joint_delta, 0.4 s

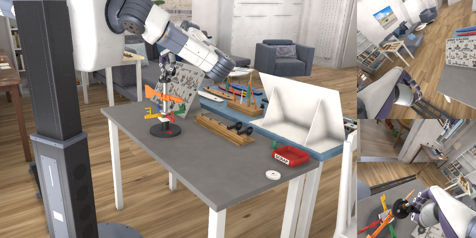R joints 45 40 -44 110 84 -80 -35, 465 -106 303, 0 1 -100, 4 100 1, 10, tips 15 34 124, 24 59 125, 6 58 125, -10 43 56, -22 42 51. L joints 49 102 -26 128 85 -75 57, 419 402 513, 5 -13 -99, -94 -35 0, 0, tips 15 -38 125, 16 -56 126, 6 -44 74, -10 -40 66, -22 -39 59. Torso joints 811. Base. Camera -754 -812 598, 82 44 -36, 47 -88 0

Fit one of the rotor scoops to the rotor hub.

R494501498497497505494490t502514496i498493498m500494497r500499500l501499501 L500500500500500500500501t499500500i500500500m500500500r500500499l500500500 B500500500
